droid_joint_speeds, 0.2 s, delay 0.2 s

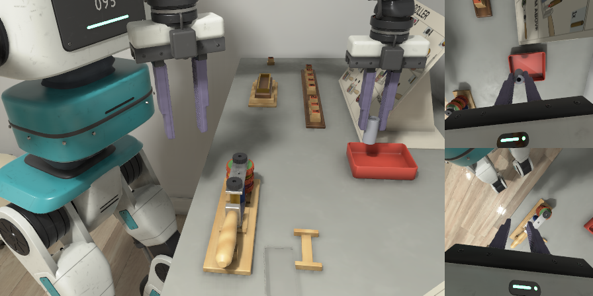R joints 125 23 -106 117 -61 76 125, 333 -56 996, 0 0 -100, 64 77 0, 42. L joints 93 32 -91 68 -87 93 -30, 574 232 922, -2 -1 -100, 91 42 -2, 25. Torso joints 328. Base. Camera 665 -502 1272, -44 74 -50, 87 49 -4

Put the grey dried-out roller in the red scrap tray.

[0.00, 0.01, 0.00, 0.00, 0.00, 0.00, 0.00, 0.67, -0.03, -0.06, -0.01, -0.15, -0.02, -0.04, -0.04, 0.83, 0.000, 0.000, 0.000, 0.00]
